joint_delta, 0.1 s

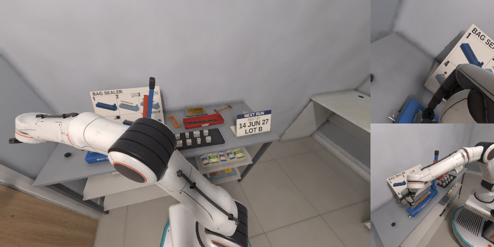R joints -59 31 75 -56 69 55, 513 558 913, 0 0 -100, 100 1 0, 10, tips 22 45 176, 22 89 178, 10 64 89, -14 60 80, -31 59 72. Torso joints 379. Base. Camera 22 142 1449, 71 -15 -69, -20 -98 0

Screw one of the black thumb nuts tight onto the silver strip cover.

R498501512498489514490t500509498i501491498m500499500r500500500l501500501 B500500500
